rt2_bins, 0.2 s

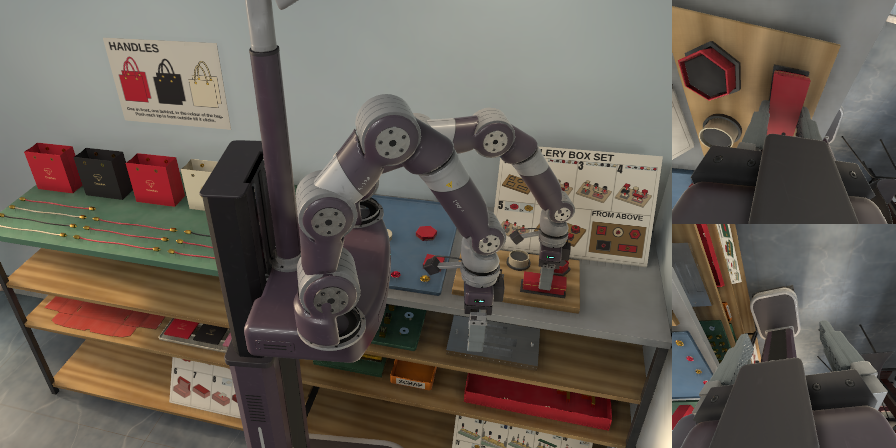R 330 -118 251, 0 0 -100, 0 -100 0, 94. L 533 277 56, 0 0 -100, -15 -99 0, 39. Base. Camera 245 -1033 1122, -15 81 -57, 99 15 -6

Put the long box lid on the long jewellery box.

0 128 128 128 128 128 128 0 128 128 126 128 128 128 165 128 128 128
